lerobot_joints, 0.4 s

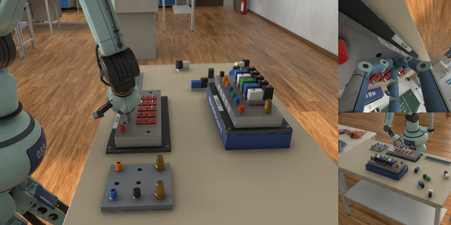R joints 19 24 130 54 51 -168, 317 36 885, -3 64 -77, -18 76 63, 13, tips 0 -13 146, 14 6 146, -14 7 146. Torso joints 255. Base. Camera 381 -812 1294, 7 89 -44, 100 -9 -2
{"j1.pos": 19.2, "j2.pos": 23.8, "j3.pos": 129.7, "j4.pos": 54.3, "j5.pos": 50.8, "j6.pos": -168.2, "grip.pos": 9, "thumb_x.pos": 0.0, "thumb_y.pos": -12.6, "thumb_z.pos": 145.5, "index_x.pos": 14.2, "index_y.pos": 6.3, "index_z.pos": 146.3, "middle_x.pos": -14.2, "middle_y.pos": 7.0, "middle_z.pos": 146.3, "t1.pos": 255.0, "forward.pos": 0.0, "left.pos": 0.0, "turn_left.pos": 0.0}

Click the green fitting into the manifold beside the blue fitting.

{"j1.pos": 18.8, "j2.pos": 23.1, "j3.pos": 129.9, "j4.pos": 53.9, "j5.pos": 50.1, "j6.pos": -166.6, "grip.pos": 9, "thumb_x.pos": 0.0, "thumb_y.pos": -15.6, "thumb_z.pos": 145.5, "index_x.pos": 13.2, "index_y.pos": 8.3, "index_z.pos": 145.3, "middle_x.pos": -13.2, "middle_y.pos": 8.1, "middle_z.pos": 145.3, "t1.pos": 255.0, "forward.pos": 0.0, "left.pos": 0.0, "turn_left.pos": 0.0}
